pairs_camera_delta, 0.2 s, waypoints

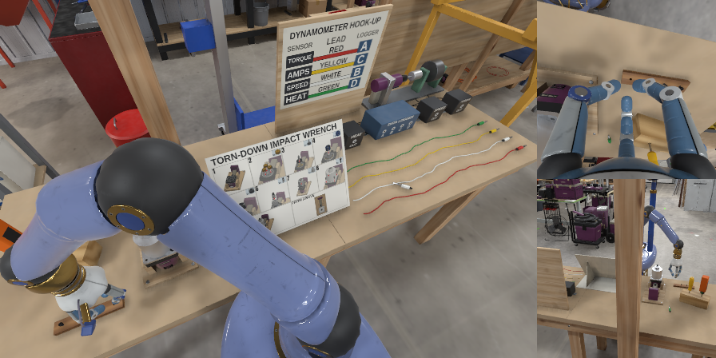R -384 287 599, -3 63 78, -100 3 -7, 21, tips 0 -18 147, 16 10 147, -16 9 147. Base. Camera 732, 0 -64 -77

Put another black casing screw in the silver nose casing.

position x=-43 y=+13 z=+9 rotation rx=-0.7 ry=-1.5 rz=-3.6 thumb thumb_x=+0 thumb_y=+0 thumb_z=+0 index index_x=+0 index_y=+0 index_z=+0 middle middle_x=+0 middle_y=+0 middle_z=+0 | base forward=+0 left=+0 turn_left=+0.0
